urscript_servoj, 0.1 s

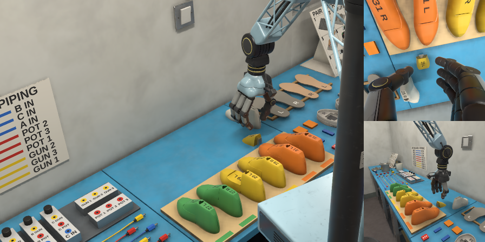R joints 26 48 20 97 -17 39 -89, 745 -126 106, 0 7 -100, -1 100 7, 58, tips 0 -39 176, 30 34 178, 0 43 178, -30 44 178. Torso joints 531. Camera -557 699 1067, 78 -33 -53, -44 -89 -9
servoj([0.4622, 0.8385, 0.3529, 1.6935, -0.3010, 0.6814, -1.5619])
rq_move(157)
set_thumb([0.000, -0.039, 0.176])
set_index([0.030, 0.034, 0.178])
set_middle([0.000, 0.043, 0.178])
set_ring([-0.030, 0.044, 0.178])
set_torso([0.531])

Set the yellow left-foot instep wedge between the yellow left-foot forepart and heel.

servoj([0.4311, 0.8788, 0.3289, 1.6636, -0.3284, 0.6600, -1.5506])
